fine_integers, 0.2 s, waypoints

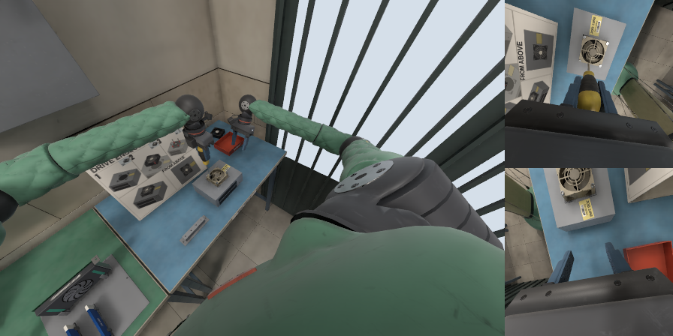R 684 -402 163, -12 41 -91, 96 28 0, 60. L 629 -197 265, 0 0 -100, -96 -29 0, 29. Base. Head -38 50. Camera 126 -54 768, 50 -39 -77, -62 -79 0
68371,-40182,16310,-16579,-22179,-3721,5972,62862,-19653,26544,25205,-18713,-47,2881,0,0,0,-6641,8716

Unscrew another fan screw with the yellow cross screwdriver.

68388,-40194,16317,-16580,-22179,-3723,5972,63445,-19396,26477,20132,-24093,49,0,2,-1,4,-6562,8719
